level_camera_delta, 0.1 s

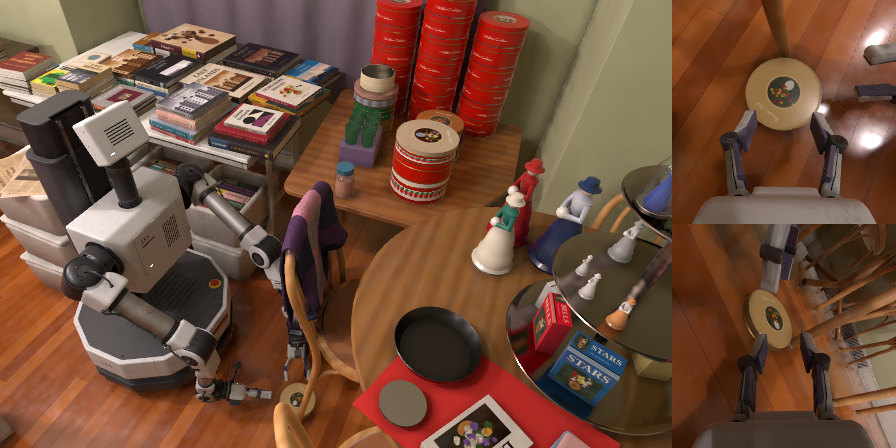R -189 1593 790, 95 29 7, 28 -81 -52, 42. L -80 1597 859, 3 76 -65, -100 0 -5, 68. Camera 1671, 3 68 73, 100 -4 0

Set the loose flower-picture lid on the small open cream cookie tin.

R500500500 L499517513510500501500
